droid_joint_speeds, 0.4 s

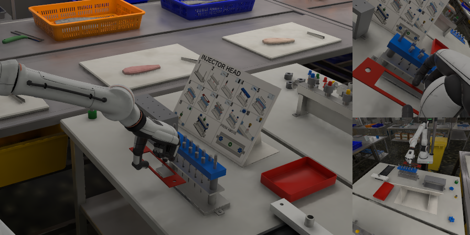R joints 18 -7 119 0 34 -20, 574 -124 967, 2 1 -100, 98 -21 2, 30, tips 23 31 155, 24 101 157, 9 63 89, -14 61 80, -31 59 72. Torso joints 401. Base. Camera -304 -1089 1811, 62 63 -46, 72 -69 4

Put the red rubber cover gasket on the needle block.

[0.02, -0.05, -0.19, -0.06, 0.31, -0.12, 0.89, -0.004, 0.000, 0.001, 0.000, -0.002, -0.004, 0.000, 0.002, 0.000, 0.000, 0.000, 0.000, 0.000, 0.000, 0.000, 0.000, 0.000, 0.000, 0.000]
